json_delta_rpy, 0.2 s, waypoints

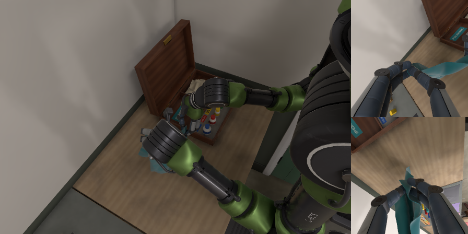R 417 -3 236, 10 26 -96, -93 37 0, 0, tips 0 -8 146, 12 4 148, -12 5 147. L 472 136 350, 75 -20 -64, -61 -59 -53, 0, tips 0 5 147, 12 -5 147, -12 -4 148. Base. Camera 173 450 983, 32 -52 -79, -87 -49 -3

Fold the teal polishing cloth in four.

{"right": {"position": {"x": 1.3, "y": -3.2, "z": 4.3}, "rotation": {"roll": -2.6, "pitch": 0.9, "yaw": 0.0}, "thumb": {"thumb_x": 0.0, "thumb_y": 10.7, "thumb_z": -4.6}, "index": {"index_x": 0.0, "index_y": -9.5, "index_z": -4.6}, "middle": {"middle_x": 0.0, "middle_y": -7.0, "middle_z": -3.3}}, "left": {"position": {"x": 3.1, "y": 1.5, "z": -2.0}, "rotation": {"roll": -5.0, "pitch": 4.0, "yaw": 5.3}, "thumb": {"thumb_x": 0.0, "thumb_y": -6.6, "thumb_z": -2.9}, "index": {"index_x": 0.0, "index_y": 4.2, "index_z": -1.7}, "middle": {"middle_x": 0.0, "middle_y": 6.9, "middle_z": -3.0}}}
